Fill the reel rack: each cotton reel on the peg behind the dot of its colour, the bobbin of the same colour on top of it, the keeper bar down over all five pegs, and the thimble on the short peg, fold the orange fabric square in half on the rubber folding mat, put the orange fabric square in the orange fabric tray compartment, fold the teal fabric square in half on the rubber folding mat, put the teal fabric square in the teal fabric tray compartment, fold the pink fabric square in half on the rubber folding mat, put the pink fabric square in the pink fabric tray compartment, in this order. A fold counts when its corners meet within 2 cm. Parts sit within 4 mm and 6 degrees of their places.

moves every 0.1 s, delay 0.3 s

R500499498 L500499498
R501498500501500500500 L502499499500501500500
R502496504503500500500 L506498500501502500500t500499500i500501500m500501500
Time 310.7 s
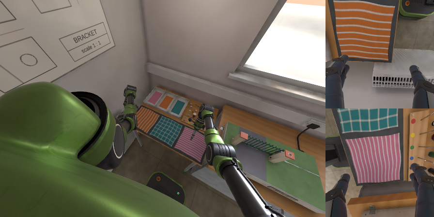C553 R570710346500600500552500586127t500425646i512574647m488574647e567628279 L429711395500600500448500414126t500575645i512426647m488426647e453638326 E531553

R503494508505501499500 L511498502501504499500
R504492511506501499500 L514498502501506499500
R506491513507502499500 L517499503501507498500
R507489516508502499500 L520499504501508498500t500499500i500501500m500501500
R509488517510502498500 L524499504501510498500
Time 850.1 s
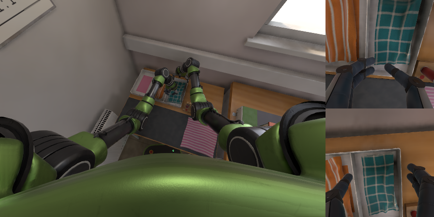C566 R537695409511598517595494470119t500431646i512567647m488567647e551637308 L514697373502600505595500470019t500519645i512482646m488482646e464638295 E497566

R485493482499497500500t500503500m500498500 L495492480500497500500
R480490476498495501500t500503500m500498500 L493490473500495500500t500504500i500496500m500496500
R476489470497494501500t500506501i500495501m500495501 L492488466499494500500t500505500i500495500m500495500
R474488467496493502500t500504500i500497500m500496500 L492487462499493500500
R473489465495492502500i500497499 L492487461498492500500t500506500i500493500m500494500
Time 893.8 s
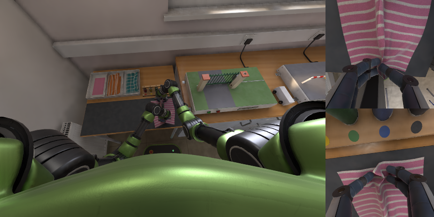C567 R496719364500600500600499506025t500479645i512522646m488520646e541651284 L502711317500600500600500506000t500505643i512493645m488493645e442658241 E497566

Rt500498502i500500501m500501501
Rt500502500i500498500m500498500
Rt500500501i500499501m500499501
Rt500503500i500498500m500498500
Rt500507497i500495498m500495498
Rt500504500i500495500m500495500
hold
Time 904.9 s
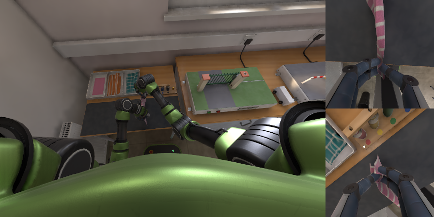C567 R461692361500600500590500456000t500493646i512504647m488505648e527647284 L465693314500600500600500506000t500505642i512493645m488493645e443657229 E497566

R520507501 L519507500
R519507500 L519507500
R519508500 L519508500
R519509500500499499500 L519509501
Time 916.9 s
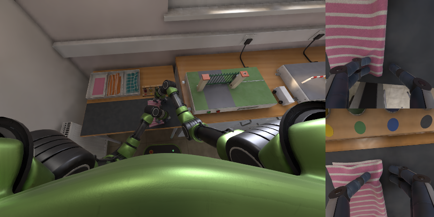C567 R494719362501600500599499511039t500472645i512528646m488528646e541651283 L499719318500600500599500511040t500529645i512473646m488472646e441658240 E497566

R493501498 L492501498
R492501498 L492501498
R492500498 L492501499
R493500499 L493500499
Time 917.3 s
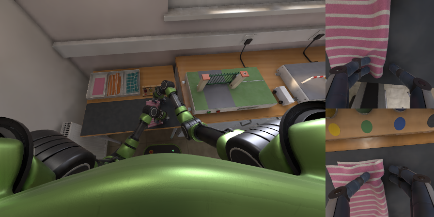C567 R491719361501600500599499511041t500470646i512528646m488528646e540651284 L496719317500600500599500511040t500529645i512472646m488472646e440658238 E497566

Li500497501m500497502
hold
L500501499m500497501
hold
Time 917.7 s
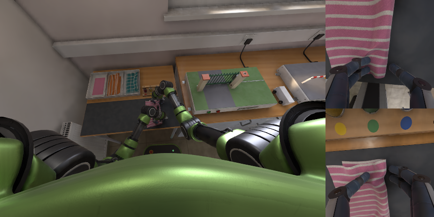C567 R489719361501600500599499511041t500470646i512528646m488528646e538650284 L494719317500600500599500511040t500529645i512472647m488472647e440658237 E497566

Li500499500
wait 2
Rt500502499 Lt500498500i500502500m500501500
R501501499t500506499i500497500m500496500 L501501500t500494499i500506499m500505499
R502500500t500501500i500501501m500500501 L502500500500500500500t500500501i500501500m500501500
R503500500t500504499i500497500m500497500 L503500500t500497499i500504499m500505499
R503500501t500502500 L503500500t500498500i500503500m500503500
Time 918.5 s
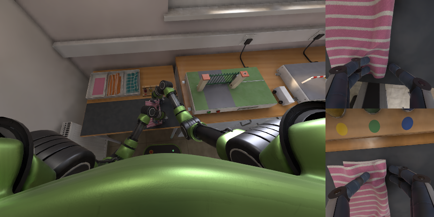C567 R488719361501600500599499511039t500472645i512528646m488527646e539650284 L494719317500600500599500511038t500527645i512472647m488473647e440658237 E497566

R503500501500500501500t500504500i500495500m500495500 L503500501i500502500m500502500
Ri500496500 L503500501500500501500t500494499i500504499m500504499
R503500500t500504500i500496500m500496500 L503500501t500497500i500505500m500504500
Rt500501500i500499500m500499500 L503500500t500498501
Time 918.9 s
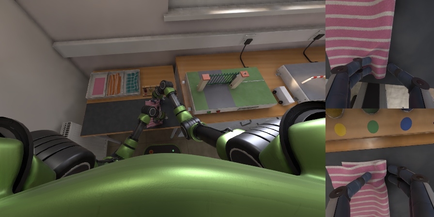C567 R490719361501600500599499511033t500474645i512525646m488524646e539650284 L495719317500600500599500511032t500524645i512475646m488476646e440658238 E497566

Rt500505499i500496499m500496499 Li500500501m500500501
Rt500501500i500499500m500499500 Lt500494498i500503499m500504499
Rt500505499i500496499m500496499 Lt500498500i500502500m500501500
Rt500509497i500493498m500492498 Lt500501500i500501500
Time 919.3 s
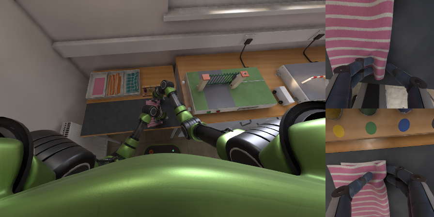C567 R490719362500600500599500511027t500477645i512521646m488521646e539650284 L496719318499600500599501511025t500521645i512479646m488479646e441658239 E497566

Rt500511496i500491497m500491497 Lt500503501
R500499500t500509497m500492498
Rt500502500i500497500m500498500 Lm500500501
Rt500498502i500501501m500501501
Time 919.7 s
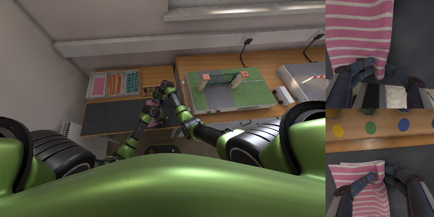C567 R490719362500600500599500511015t500484643i512516645m488515645e539650284 L496719318499600500599501511022t500520645i512480646m488480646e441658239 E497566

Rt500496503i500502502m500502502
Rt500496502m500502501
Rm500502501
Rt500498501i500501501
Rt500498501m500501501
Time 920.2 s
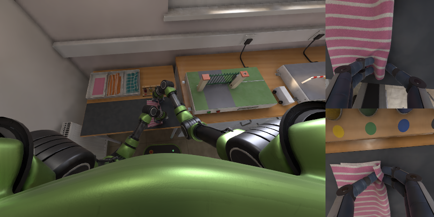C567 R490719362501600500599500511010t500487644i512513645m488513645e539650284 L496719318499600500599501511023t500521645i512480646m488480647e441658239 E497566

R500500499i500501501m500501501 L500500499500500499500
R500500499500500499500
R500501499
L500501499
Lm500499500
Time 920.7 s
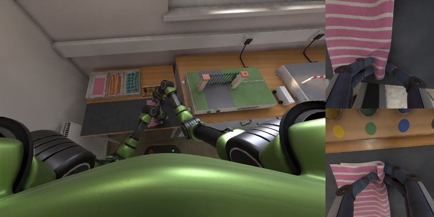C567 R490719362501600500599499511014t500484645i512515646m488515646e539650284 L496719318499600500599501511023t500521645i512480646m488480647e441658239 E497566

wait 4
R501501499t500498501 L501500499t500499500m500500501
R502501499i500501500m500501500 L502500500t500495498i500503499m500503499
R503501499 L503501500t500499500i500500501m500499500
R503501500m500502500 L504501500t500497499i500503499m500503499
R504501500t500501500i500499500m500499500 L504500500t500494498i500506498m500506498
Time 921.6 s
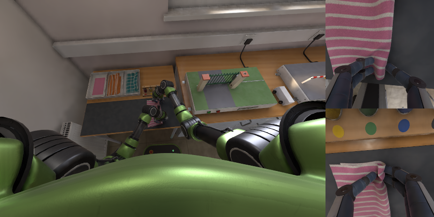C567 R490719362501600500599499511014t500484645i512515647m488515647e539650285 L496719318499600500599501511023t500520645i512480646m488480647e441658239 E497566

R504501500t500504499i500496499m500496499 L504501500t500489496i500509497m500510497
R504501500t500507498i500494498m500493498 L504500501i500508498
Rt500507498i500494498 Lt500494498m500506499
Rt500503499i500497499m500497499 Lt500496499i500504499m500504499
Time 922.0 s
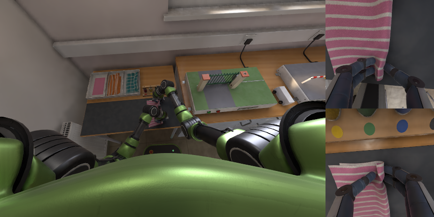C567 R491719362501600500599499511016t500483645i512516647m488515646e539650285 L497719318499600500599501511013t500515643i512484645m488484645e441658239 E497566

R501500499i500499500 Lt500498500i500503500m500503500
Rt500498501i500501501m500501501 Lt500500501i500501501m500501501
Rt500497501 Lt500502502i500499501m500499501
Ri500502501m500502501 L501500499501500499500m500499501
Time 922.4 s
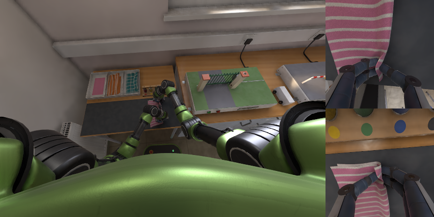C567 R492719362501600500599499511004t500489643i512510645m488510645e539650284 L497719318500600500599500511000t500507641i512491643m488492643e441658240 E497566

R502500499501500499500t500495502i500503501m500503501 L502500499t500505502i500496501m500496501
R503500499t500493502i500506501m500507501 L502500499500500498500t500509503i500492502m500492502
Rt500492502i500507501m500507501 Lt500511502i500491502m500490502
R501500499500500499500t500492501m500506500 Lm500491502
Rt500492502i500503500m500503500 Li500494501m500492501
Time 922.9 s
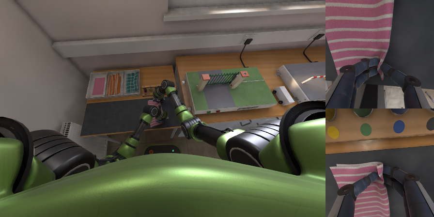C567 R492719362502600500599498511010t500487644i512514646m488514646e540650284 L498719318501600500599499511007t500512644i512487645m488489645e441658239 E497566

Rt500493502 Li500495501m500493501
R499501499t500494502
Rt500494502 Li500496501m500495501
Rt500494502 Lm500496502
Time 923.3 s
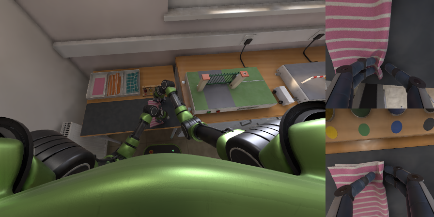C567 R492719362503600500599497511021t500482645i512519647m488519647e539650284 L498719319502600500599498511021t500520645i512482646m488481646e441658240 E497566

Rt500493502
Lm500497502
hold
Li500498501
R500502499
R502501499 L500501499i500499501m500497501
R503500500 L501501500
R504500500
R504501500 L501501500i500500501
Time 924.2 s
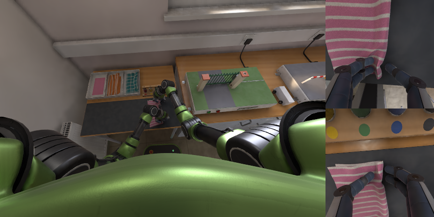C567 R492719363503600500599497511023t500480645i512519647m488519647e540650285 L498719319502600500599498511023t500520645i512480647m488480647e441658240 E497566

L501501500m500499501
Rt500499500
Rt500501500 Li500501500
Rt500502500 Li500502500m500500501
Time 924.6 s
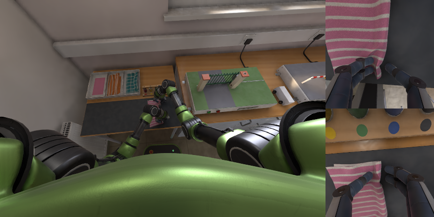C567 R494719363503600500599497511027t500476646i512519647m488519647e540651284 L499719319501600500599499511024t500520645i512479647m488479647e441658240 E497566

Rt500503500
Rt500503499i500499500m500499500 Li500503499m500502499
Rt500507498i500496499m500496499 L500501500t500496499i500506498m500505498
R500500500t500503499i500499500m500499500 Lt500500501i500502499m500502499
Rt500505499i500497499m500498499 L500500501t500498499i500503499m500504499
R500500499t500501500i500499500m500499500 L499500500t500500501i500501501m500501501
R500500499 L499500500t500498500i500501500m500501500
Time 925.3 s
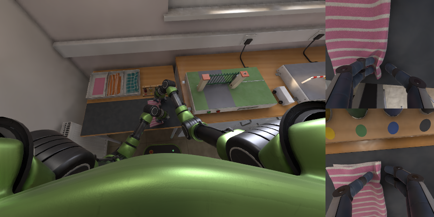C567 R494719363503600500599497511023t500478646i512518647m488518646e540651285 L499719319501600500599499511021t500520645i512482647m488481647e441658240 E497566

Rt500505498i500496499m500496499 Lt500494498i500504499m500503499
Rt500500501i500501500m500501500 L499500500t500499500i500501500m500500501
Rt500503499i500497499m500498499 Lt500496499i500504499m500503499
Rt500507497i500494498m500494498 Lt500502501i500499500m500499500
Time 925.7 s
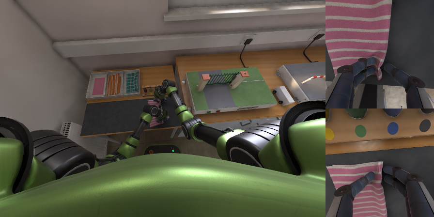C567 R494719363503600500599497511018t500481645i512516646m488516646e540650284 L498719319502600500599498511017t500518645i512484646m488484646e441658240 E497566

Rt500510496i500491497m500491497 Lt500496499i500503499m500503499
Rm500493498 Lt500502501i500498501m500499501
Ri500496499
Rt500501500m500499500
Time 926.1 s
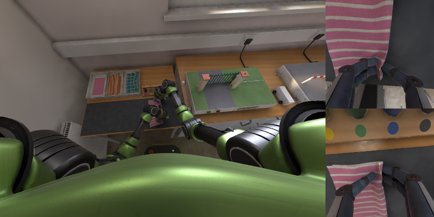C567 R494719363503600500599497511007t500487643i512511645m488512645e540651284 L498719319502600500599498511012t500515644i512486646m488485646e441658240 E497566

Rt500498501i500501501m500501501
Rt500497503i500502502m500502502
Rt500499501i500500501m500500501 Lt500499500i500501500
Rt500505499i500496499m500496499 L499501499t500495498i500503499m500503499
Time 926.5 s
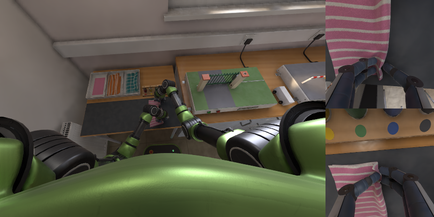C567 R494719363503600500599497511000t500492641i512507643m488508643e540650284 L498719319502600500599498511013t500516645i512486646m488486646e441658240 E497566

Rt500508497i500494498m500494498 L497501499t500496500i500504500m500504500
Lt500497501
Rt500506498i500495499m500495499 L498500499t500501501i500499501m500499501
Ri500495498m500495498 L499500499t500495498i500504499m500503499
Ri500495498m500494498 Lt500490495i500508497m500507497
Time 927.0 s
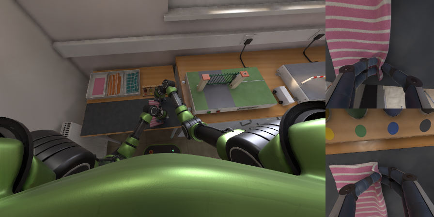C567 R494719363503600500599497511000t500492642i512507644m488507644e540650284 L498719319502600500599498511008t500513644i512488646m488487646e441658240 E497566

Rt500506498i500494498 Lt500488495i500509497m500509497
L500500499
hold
Rt500507497m500494498 Li500506498
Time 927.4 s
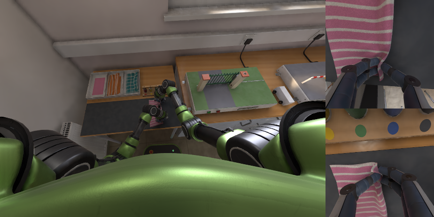C567 R494719363503600500599497511000t500493643i512506645m488506645e540650284 L497719319502600500599498511000t500508643i512492645m488491645e441658240 E497566

Lt500493497
Rm500493498 Lm500506498
hold
Ri500494497
hold
R500499499 L500499499
R499496499 L499497499
R498493499 L498493499
R497489499i500494498 L497489499
R496488499 L495487498
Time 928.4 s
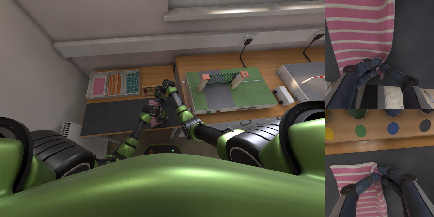C567 R494719363503600500599497511000t500493643i512505645m488506645e540651284 L497719319502600500599498511000t500507643i512494645m488494645e441658239 E497566

R494487499t500508497 L494487498
R494488499m500493497 L494488499
R495490499i500493497 L495491499
R496493499 L497494500
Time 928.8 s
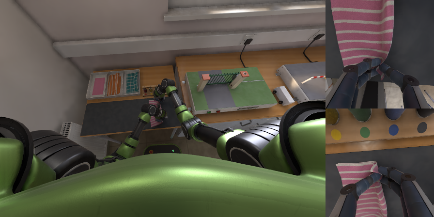C567 R492715362503600500599497511000t500493643i512505645m488506645e540650284 L495715319502600500599498511000t500507643i512494645m488494645e441658238 E497566

R498495499
L500498499
R500499499 L500499499
hold
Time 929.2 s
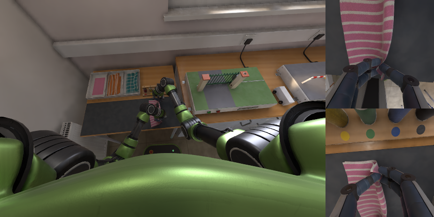C567 R491712363503600500599497511000t500493643i512505645m488506646e539650284 L494713319502600500599498511000t500507643i512494645m488494645e441658238 E497566

hold
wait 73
R499496499 L499495499
R497491499 L498491499
R495484499 L495485499
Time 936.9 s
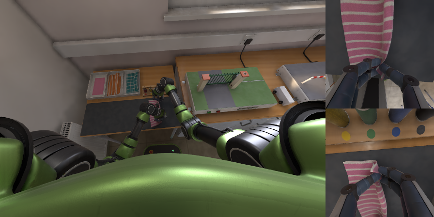C567 R491712362503600500599497511000t500493643i512505645m488506646e539650284 L494712319502600500599498511000t500507643i512494645m488494645e441658238 E497566

R493479499 L493480499
R491476499 L492475499
R490474499 L491474499
R489473499 L491473498
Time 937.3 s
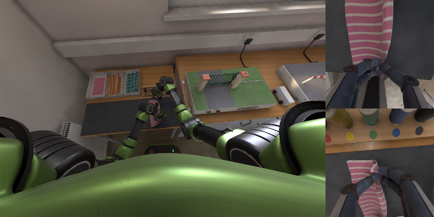C567 R490709362503600500599497511000t500493643i512505645m488506646e539650284 L493709319502600500599498511000t500507643i512494645m488494645e441658237 E497566

R489472498 L490474498
R488473498 L489474498
R487474498 L488474498
R487475499 L488474498
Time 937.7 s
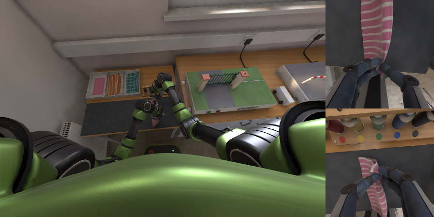C567 R485699362503600501599497511000t500493643i512505645m488506646e537649285 L489699319502600500599498511000t500507643i512494645m488494645e441658237 E497566

R487475498 L488474498
R487475499 L489475499
R488477499 L490477499
R490481499 L491481499
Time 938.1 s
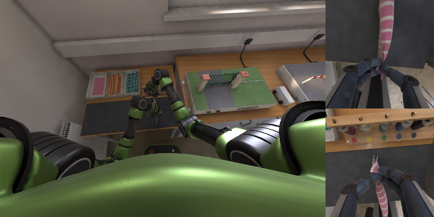C567 R481690362503600500599497511000t500493643i512505645m488506646e534648287 L485689318502600500599498511000t500507643i512494645m488494645e441658237 E497566

R492486499 L494486498
R496492498
R499496498 L499497499
L500499499
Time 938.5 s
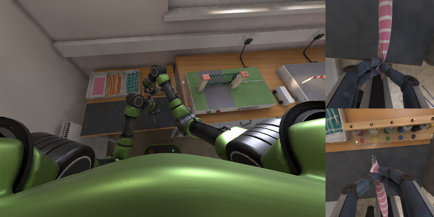C567 R477683362503600500599497511000t500493643i512505645m488506646e533647289 L482683318502600500599498511000t500507643i512494645m488494645e442658238 E497566

hold
hold
hold
hold
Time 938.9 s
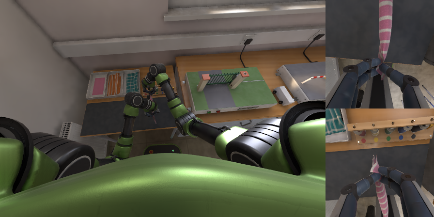C567 R476682362503600500599497511000t500493643i512505645m488506646e532646290 L481682318502600500599498511000t500507643i512494645m488494645e442658238 E497566

hold
hold
hold
hold
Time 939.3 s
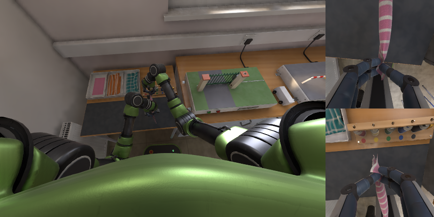C567 R476682362503600500599497511000t500493643i512505645m488506646e532646290 L481682318502600500599498511000t500507643i512494645m488494645e442658238 E497566

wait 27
B501502502
B504511510
B509525523
B513539536
Rt500508496 B516548544
B517552547
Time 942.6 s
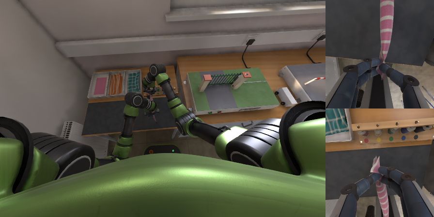C567 R470681362502600500599498513000t500493643i512505645m488506646e525646292 L476681319501600500599499513000t500507643i512494645m488494645e437658239 E497566

B516549544
B513540537
B509526525
B504511512
